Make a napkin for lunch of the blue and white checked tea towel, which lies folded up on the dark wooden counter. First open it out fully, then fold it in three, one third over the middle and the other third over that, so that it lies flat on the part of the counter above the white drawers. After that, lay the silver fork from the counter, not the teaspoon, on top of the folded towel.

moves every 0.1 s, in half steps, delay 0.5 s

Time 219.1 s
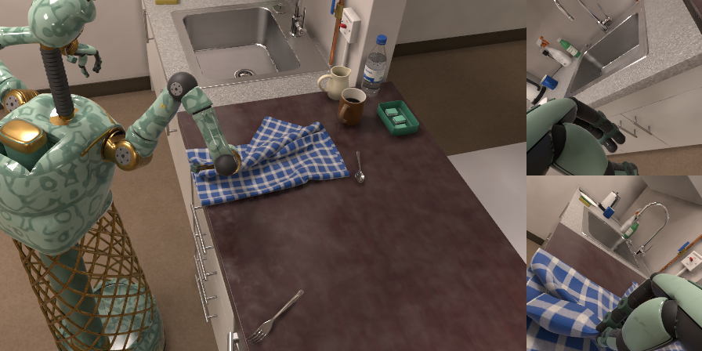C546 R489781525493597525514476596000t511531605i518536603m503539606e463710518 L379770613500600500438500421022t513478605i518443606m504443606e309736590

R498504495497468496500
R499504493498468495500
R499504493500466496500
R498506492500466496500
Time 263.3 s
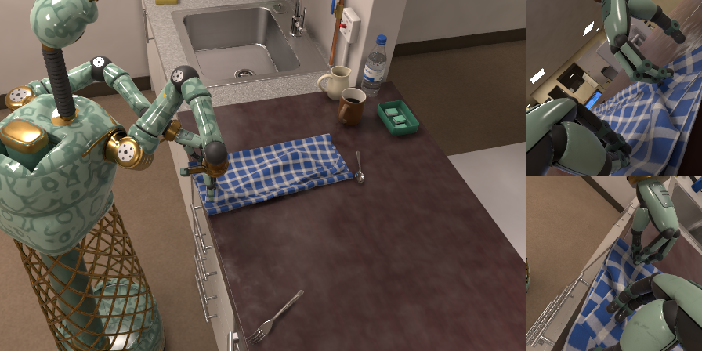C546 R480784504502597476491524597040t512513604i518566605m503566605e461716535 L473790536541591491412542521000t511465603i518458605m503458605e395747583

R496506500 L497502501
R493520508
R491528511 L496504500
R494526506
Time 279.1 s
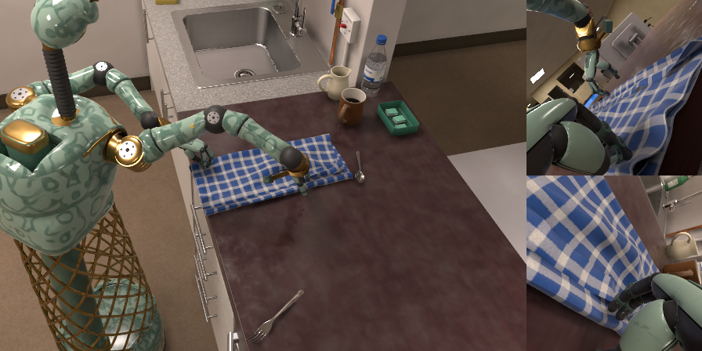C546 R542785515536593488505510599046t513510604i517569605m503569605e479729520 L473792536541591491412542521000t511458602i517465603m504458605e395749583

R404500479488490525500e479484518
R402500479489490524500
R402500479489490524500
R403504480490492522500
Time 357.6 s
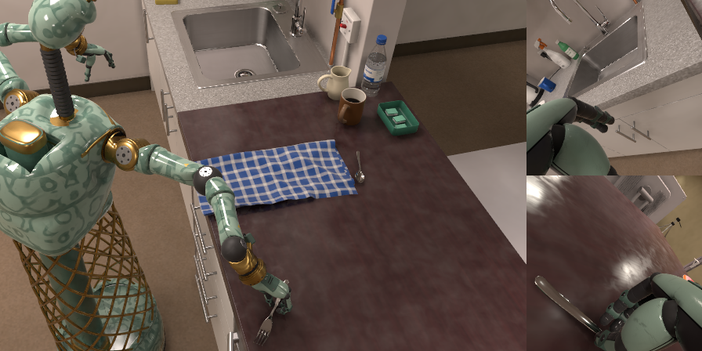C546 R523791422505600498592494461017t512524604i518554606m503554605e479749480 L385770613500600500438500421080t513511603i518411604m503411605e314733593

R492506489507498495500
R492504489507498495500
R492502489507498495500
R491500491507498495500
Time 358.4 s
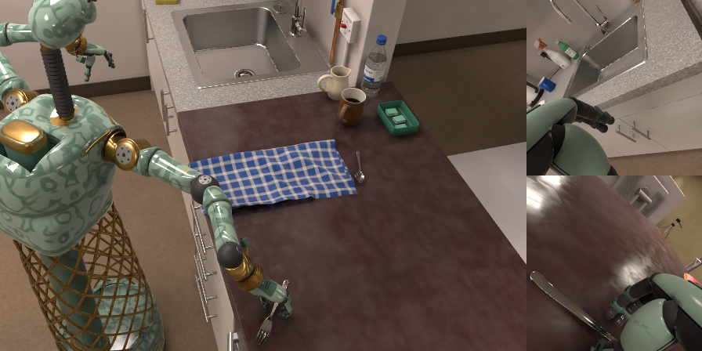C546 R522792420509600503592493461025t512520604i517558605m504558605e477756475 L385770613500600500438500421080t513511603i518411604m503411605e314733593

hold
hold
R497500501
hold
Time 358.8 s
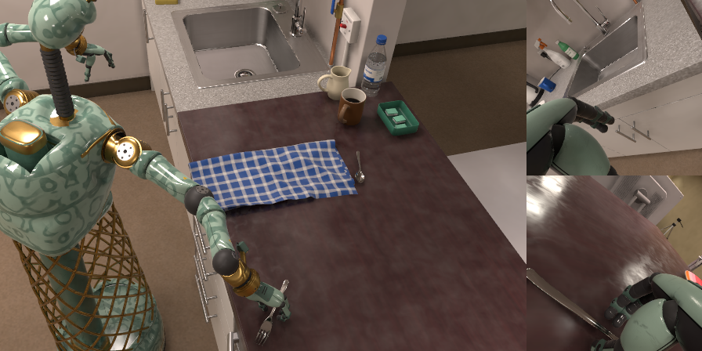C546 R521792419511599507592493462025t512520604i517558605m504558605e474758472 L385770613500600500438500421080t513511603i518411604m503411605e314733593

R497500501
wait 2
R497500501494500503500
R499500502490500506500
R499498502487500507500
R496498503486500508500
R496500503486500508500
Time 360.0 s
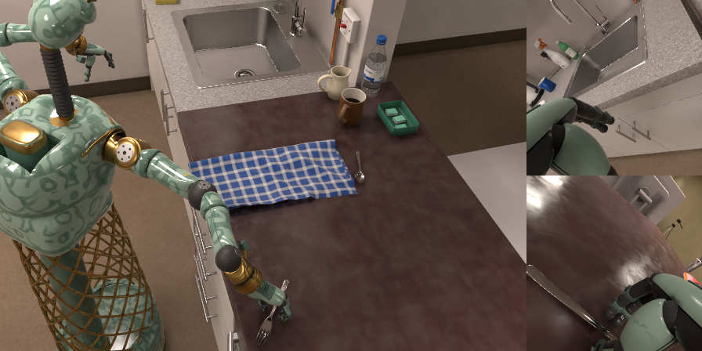C546 R522792419507600499592493462025t512520604i517558605m504558605e478754477 L385770613500600500438500421080t513511603i518411604m503411605e314733593

R497498501499500502500
hold
hold
Rt500505500i500497500m500496500
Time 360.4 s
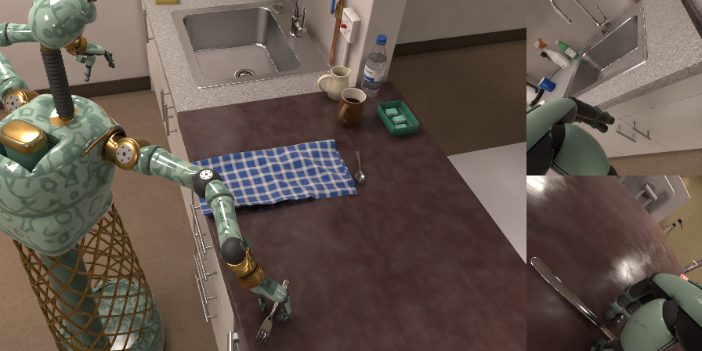C546 R521792420501599490593496463025t512520604i517558605m504558605e480750481 L385770613500600500438500421080t513511603i518411604m503411605e314733593

Rt500506500
Ri500497500m500496500
Rt500505500i500497500m500495500
Rt500504500i500497500
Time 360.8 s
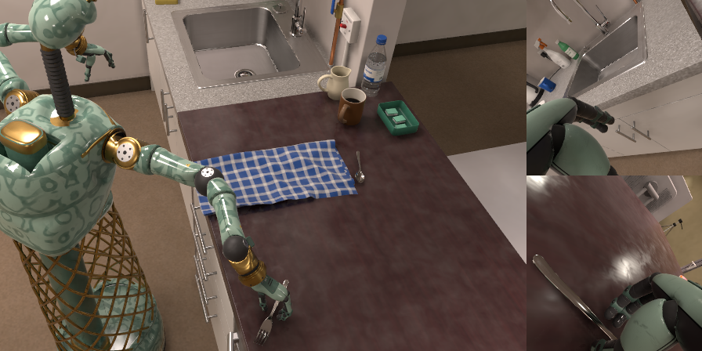C546 R521792420499599488593496463024t512521604i517558605m504558605e480750481 L385770613500600500438500421080t513511603i518411604m503411605e314733593

Rt500504500i500496500m500495500
Rt500504500i500496500m500495500
Rt500504500i500496500m500495500
Rt500505500i500496500m500495500
Rt500499500i500496500m500500499
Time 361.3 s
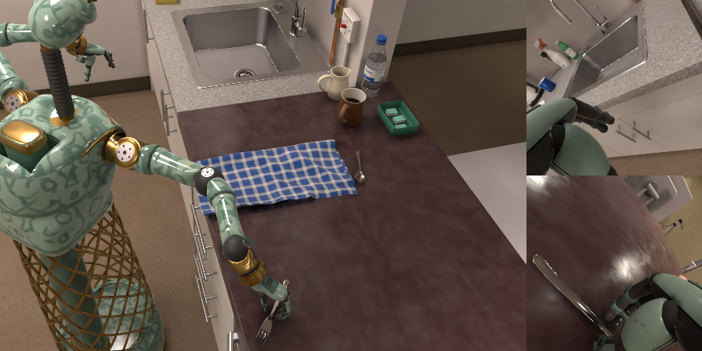C546 R521792420499599488593496463013t512527604i517554605m504552605e480750481 L385770613500600500438500421080t513511603i518411604m503411605e314733593

Ri500496500m500501499
Rt501505499i500499500m500498499
Rt501511497i500498499m500496499
Rt501514496i500496498m500495499
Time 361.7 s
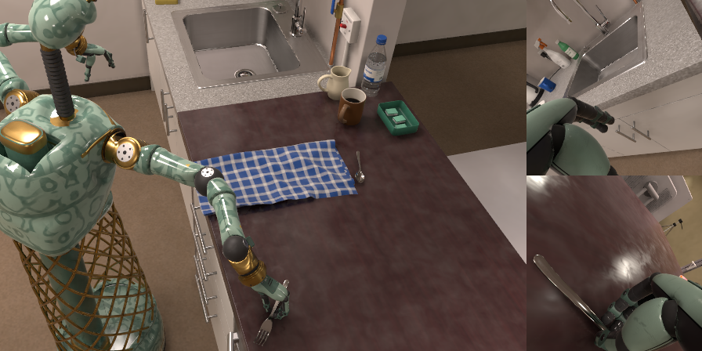C546 R521792420499599488593496463005t512531605i517549605m503547606e480750481 L385770613500600500438500421080t513511603i518411604m503411605e314733593

Ri500495498
Rt501511496i500494497m500494498
hold
hold
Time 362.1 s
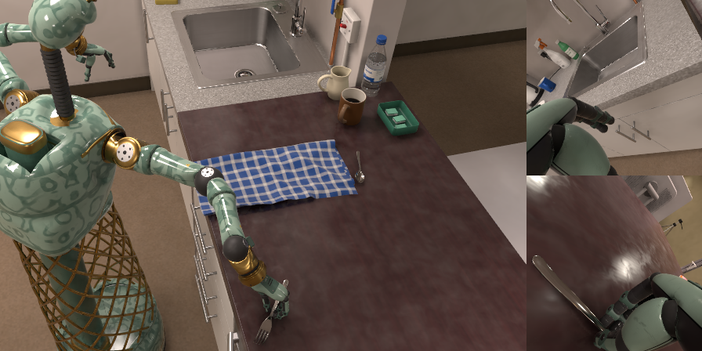C546 R521792420499599488593496463004t513531605i517548606m503547605e480750481 L385770613500600500438500421080t513511603i518411604m503411605e314733593

R497488501
R497474505
R498466515500494500500e504498509
R502462524498486499500
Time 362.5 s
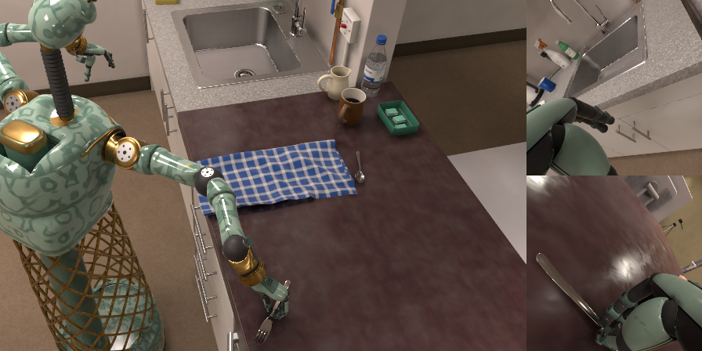C546 R521792420499599488593496463002t513532605i518548605m503547606e480750481 L385770613500600500438500421080t513511603i518411604m503411605e314733593

R505460532500482500500
R503462536500482500500
R499476522500488500500i499497499m501499499
R499492506t500498502i500501502m500499501
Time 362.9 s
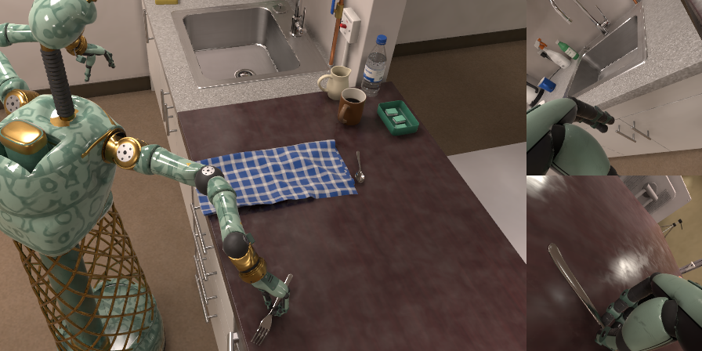C546 R522787421499599488593497464002t513532605i518548605m503546605e480749482 L385770613500600500438500421080t513511603i518411604m503411605e314733593

Rt500499501i500499501
Rt500500501i500498501
Rt500499500i500496500m501500500
Rt500504499i500497499m500499499
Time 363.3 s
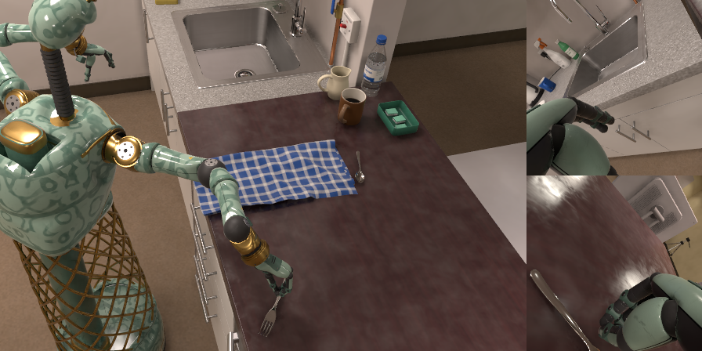C546 R523780428501599488597496476000t513538603i518545604m503542604e482747486 L385770614500600500438500421080t513511603i518411604m503411605e314733593

Rt501505498m500498499
Rt500498500i500507501m500495496
Rt500481503i499522503m501490484
Rt499466502i497533501m502491468
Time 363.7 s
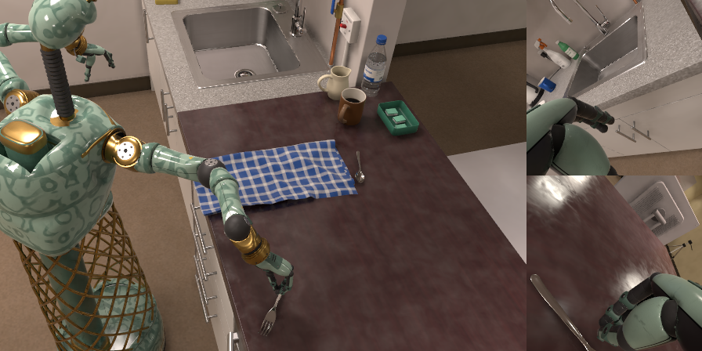C546 R523780428501599488597496476000t513536604i518545606m503542605e481747485 L385770613500600500438500421080t513511603i518411604m503411605e314733593

Rt498460499i497535498m501497466
Rt500470497i496525496m501504475
Rt501482497
Rt501491498i498505498
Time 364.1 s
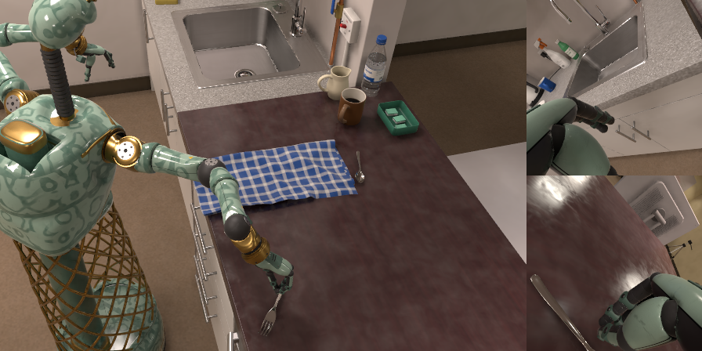C546 R523780428501599488597496476000t513532605i518552607m504537600e481747485 L385770614500600500438500421080t513511603i518411604m503411605e314733593

Rm500501498
hold
Rt500506501i500494501
R497504498503502499500t500510499i500489495
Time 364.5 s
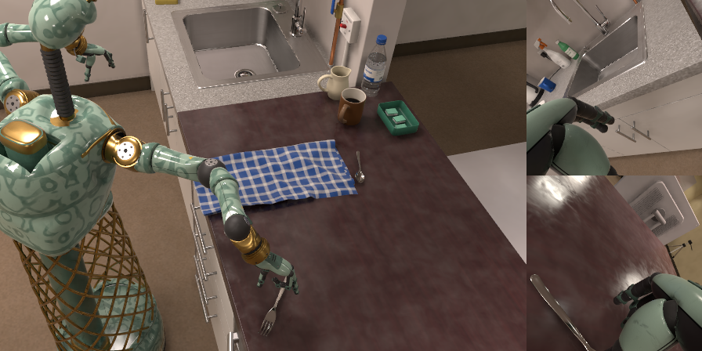C546 R523780428501599488597496476055t512494604i514587605m505535564e481747485 L385770613500600500438500421080t513511603i518411604m503411605e314733593

R498508499504504500500t500511495i500489491
R498510499504504500500t500512488i500492488
R498510499503506499500t500511488i500492489
R498508499503506499500t500511491i500490494
R497508501504504500500t501511496i501490497
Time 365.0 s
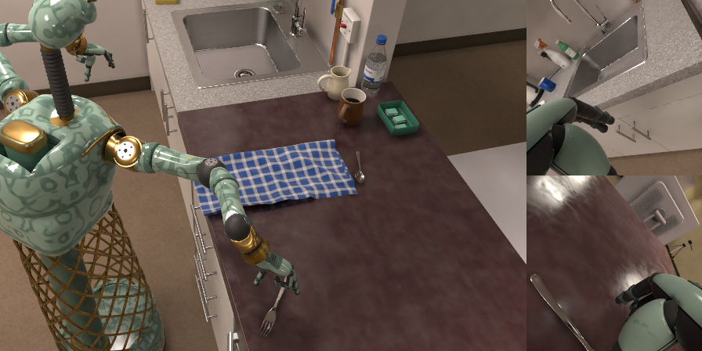C546 R523780428501599488597496476054t513493604i513583606m505536563e481747485 L385770613500600500438500421080t513511603i518411604m503411605e314733593

R497510501504504500500t501510498
R498508499503504499500t501505499i501495499
R497508498503504499500i501495500
R497508498504504500500
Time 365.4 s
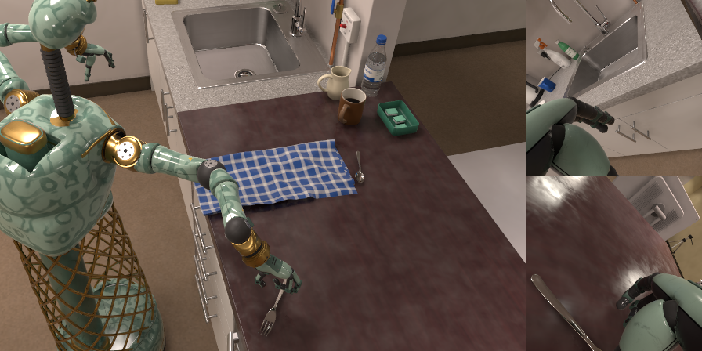C546 R523782428500600491596497472032t513508593i513569593m505536562e481747485 L385770613500600500438500421080t513511603i518411604m503411605e314733593

R498508499505506498500t500501500
R498510499505506498500t500503500i500499500
R498510499504504500500t500504500
R498508499503504499500t500501500i500497499m500500499
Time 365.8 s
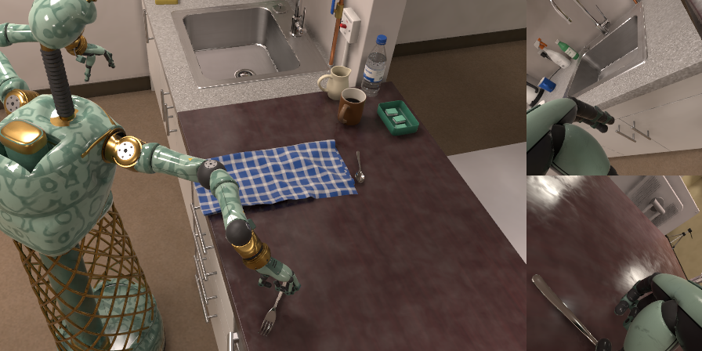C546 R524784428500600494595498469017t514518590i514560591m505536562e481748485 L385770613500600500438500421080t513511603i518411604m503411605e314733593

R498508499503504499500t500499500i499500500
R497508501504504500500t500499500m500501500
R496504500t500501500i500501500m500500501
hold
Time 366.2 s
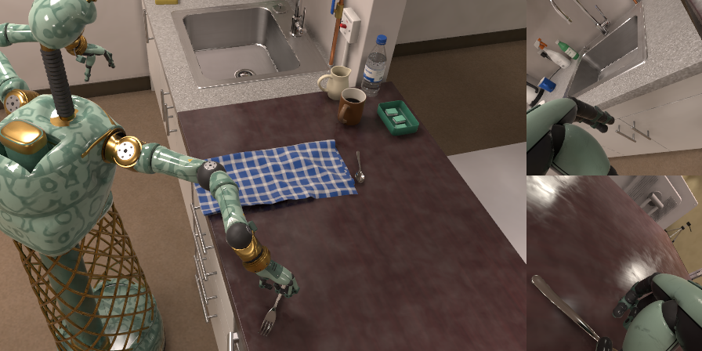C546 R524787428500600498594499465014t514520590i515557592m505536562e481749484 L385770613500600500438500421080t513511603i518411604m503411605e314733593

hold
hold
hold
hold
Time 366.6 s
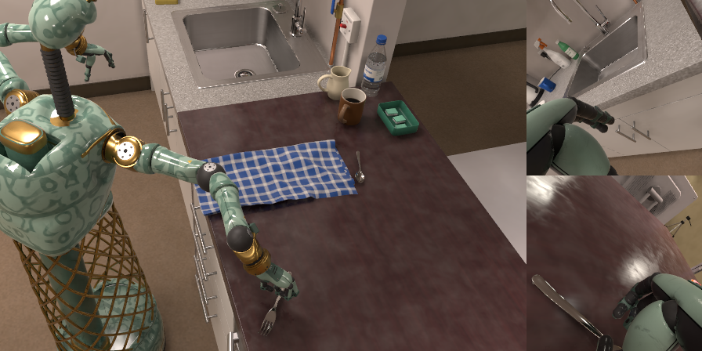C546 R524788428500600500593500462014t514520590i514557592m505537562e481749483 L385770613500600500438500421080t513511603i518411604m503411605e314733593

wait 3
R500506504t500501500i500499500
R503512511t500503499i500497499m500500498
R502516513t500501500i500499500m500500499
R502516513t500503499i500497499m500500498
R500514509t500500501i500501501m500500501
R498512503
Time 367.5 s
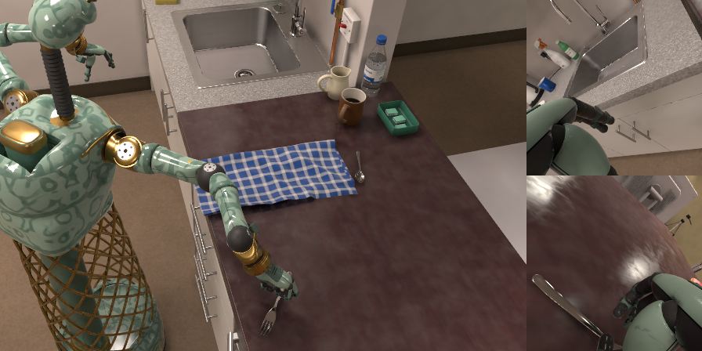C546 R524789428500600500593500462012t514522590i514556591m505536563e481749484 L385770613500600500438500421080t513511603i518411604m503411605e314733593

R497514501i500501501
R497512498
R497506498
hold
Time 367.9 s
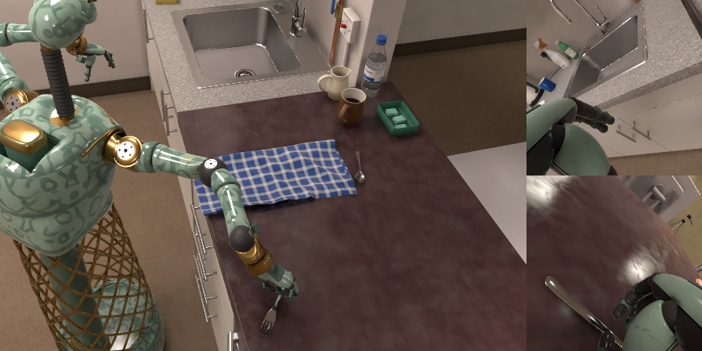C546 R525793431500600500593500462008t514524590i515554591m505536561e482748487 L385770614500600500438500421080t513511603i518411604m503411605e314733593

R497500501
hold
hold
R498500499
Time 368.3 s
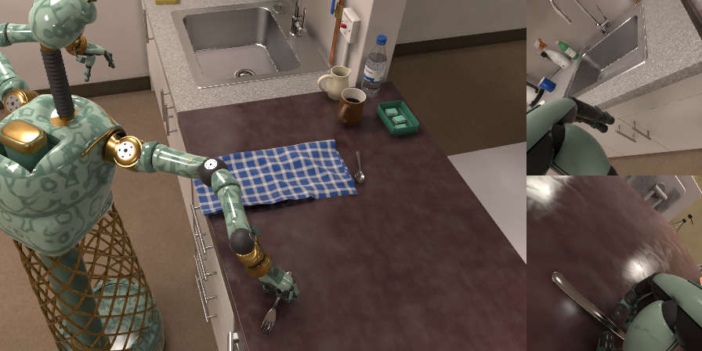C546 R525795431500600500593500462009t514524591i515555592m505536562e482748487 L385770613500600500438500421080t513511603i518411604m503411605e314733593

Rt500505500i500496500
Ri500495500
Ri501495500
Ri501495500
Ri501495500
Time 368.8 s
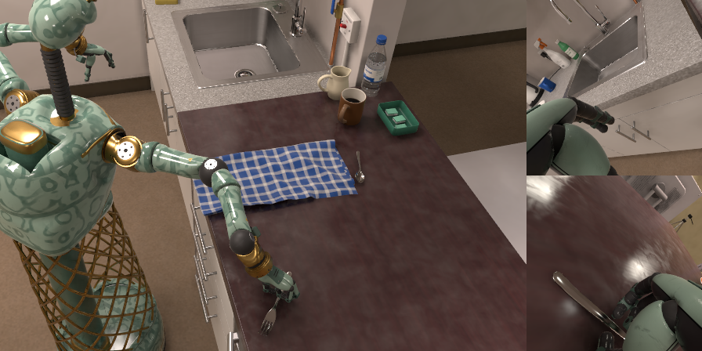C546 R525795431500600500593500462010t514524591i515555592m505536562e482748487 L385770613500600500438500421080t513511603i518411604m503411605e314733593

Rt500501500i500495500
Rt500503499i500495499
Rt501500499i500499499
Rt501502498i501497498m500500499
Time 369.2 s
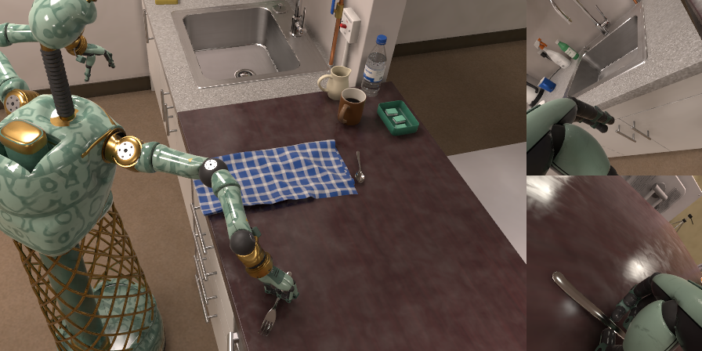C546 R525795431500600500593500462003t514528591i515551592m505536562e482748487 L385770613500600500438500421080t513511603i518411604m503411605e314733593

Rt501503498m500500497
hold
R498500499t500504499i500496498m500500497
Rm500500497
